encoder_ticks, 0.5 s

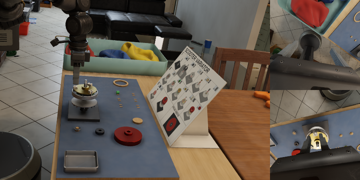R joints 23 121 -30 132 -68 19 142, 250 -551 154, 0 0 -100, 35 93 0, 28. L joints 150 -3 -113 102 -47 53 -156, 386 -29 324, 0 0 -100, 0 -100 0, 110. Torso joints 596. Base. Camera -190 -1580 623, 52 75 -40, 85 -52 13
2312,3427,1706,3547,1277,2260,3663,28,3756,2013,767,3214,1515,2649,278,110,596,0,0,2048

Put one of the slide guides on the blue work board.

2308,3412,1694,3548,1281,2239,3665,31,3756,2012,767,3213,1515,2649,277,110,596,0,0,2048
